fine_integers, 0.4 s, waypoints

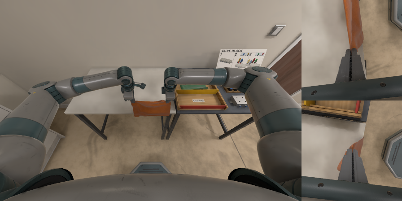R 566 -119 119, 17 -7 -98, -99 -1 -17, 2. L 565 125 123, 17 1 -99, -99 0 -17, 2. Base. Head 0 52. Camera 132 0 688, 61 0 -79, 0 -100 0
56578,-11942,11937,-21738,21563,-2628,190,56477,12478,12268,-21278,21355,-1719,209,0,0,0,-11,9072

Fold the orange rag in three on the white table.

61618,-11997,10279,-21690,21528,-2663,0,61781,12463,10421,-21252,21344,-1769,0,-18,1,0,1,9071
